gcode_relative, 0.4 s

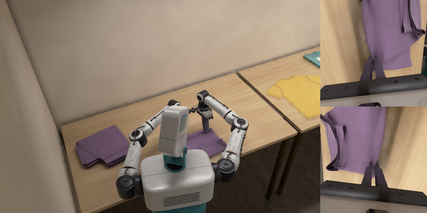R 522 -285 819, -21 -6 -98, 94 26 -22, 10. L 473 -100 821, -21 -7 -98, -94 -26 22, 9. Base. Camera -828 147 2278, 75 -8 -66, -16 -99 -6

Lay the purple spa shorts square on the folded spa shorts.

T1 G91 G1 X0.3 Y-0.5 Z0.0 A-0.1 B0.3 C0.0 S5.4
T2 G91 G1 X0.4 Y-0.4 Z1.6 A0.3 B0.1 C0.0 S4.5
